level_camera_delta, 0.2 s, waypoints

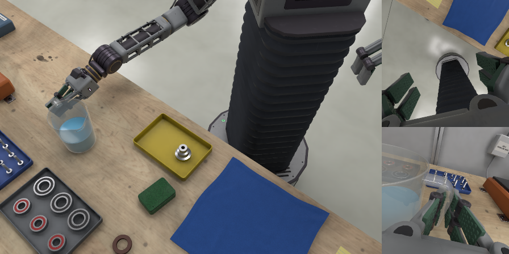R -433 786 640, -69 31 -65, -68 1 73, 9. L 408 463 469, 0 100 0, -99 0 -10, 112. Camera 879, 0 81 58, 100 0 0

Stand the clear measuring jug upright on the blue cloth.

R501493499501500501491 L500500499500500500500
